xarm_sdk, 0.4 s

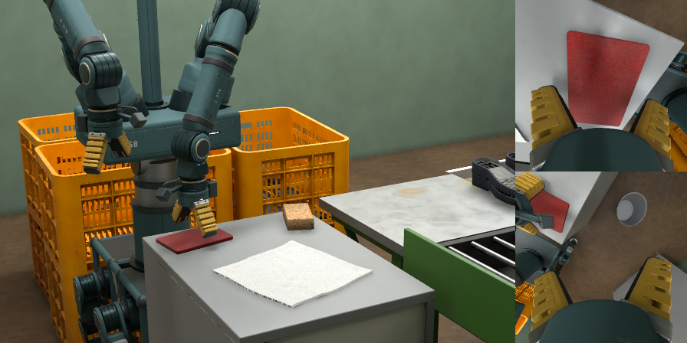R 544 -278 221, 0 0 -100, 71 -71 0, 87. L 498 -78 28, 0 0 -100, -99 -17 0, 87. Camera 2213 -723 722, -87 41 -29, 43 90 -2
right.set_servo_cartesian([543.8, -278.5, 221.4, -179.9, 0.0, 45.1])
right.set_gripper_position(848)
left.set_servo_cartesian([498.5, -78.4, 27.8, -179.8, -0.1, -80.2])
left.set_gripper_position(848)

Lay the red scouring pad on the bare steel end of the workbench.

right.set_servo_cartesian([543.9, -278.4, 221.3, -179.8, 0.0, 45.1])
left.set_servo_cartesian([498.9, -77.8, 21.1, -180.0, 0.1, -79.9])
